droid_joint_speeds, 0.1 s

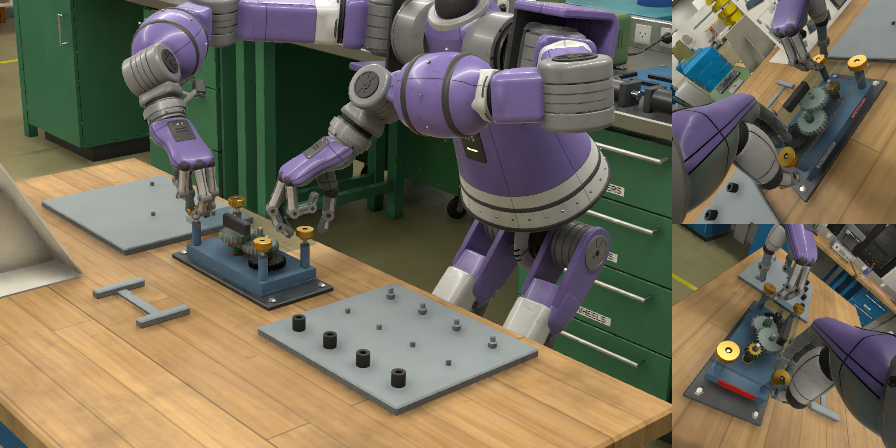R joints 124 39 -102 83 124 -56 -53, 552 -87 92, 0 0 -100, 7 100 0, 17, tips 15 30 124, 24 62 125, 7 63 125, -10 42 56. L joints 126 51 -103 128 57 -61 62, 474 88 96, 0 0 -100, -91 42 0, 37, tips 15 -21 125, 24 -72 125, 6 -73 125, -10 -40 66. Torso joints 404. Base. Camera 1408 1311 662, -59 -73 -34, -78 63 1

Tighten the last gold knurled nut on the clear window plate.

[0.03, 0.06, -0.05, 0.13, -0.08, 0.17, 0.31, 0.98, 0.000, 0.000, 0.000, 0.000, 0.000, 0.000, 0.000, 0.000, 0.000, 0.000, 0.000, 0.000, 0.00, 0.00, 0.00, 0.00, 0.00, 0.00, 0.00, 0.62, 0.000, 0.000, 0.000, 0.000, 0.000, 0.000, 0.000, 0.000, 0.000, 0.000, 0.000, 0.000, 0.000, 0.000, 0.000, 0.00]
